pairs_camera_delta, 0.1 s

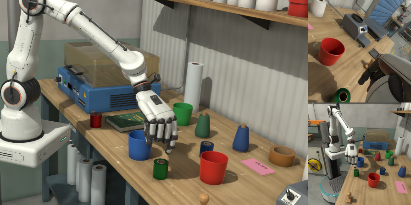R 16 148 1421, -8 94 32, 71 28 -64, 43, tips 21 22 176, 22 111 178, 9 62 105, -14 57 94, -31 56 85. Camera 715, 8 -95 -31

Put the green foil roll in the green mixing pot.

position x=+15 y=+13 z=+14 rotation rx=-0.3 ry=+2.1 rz=+0.0 grip=+1 thumb thumb_x=+0 thumb_y=-1 thumb_z=+0 index index_x=+0 index_y=+1 index_z=+0 middle middle_x=+0 middle_y=+0 middle_z=+0 ring ring_x=+0 ring_y=+0 ring_z=+0 little little_x=+0 little_y=+0 little_z=+0
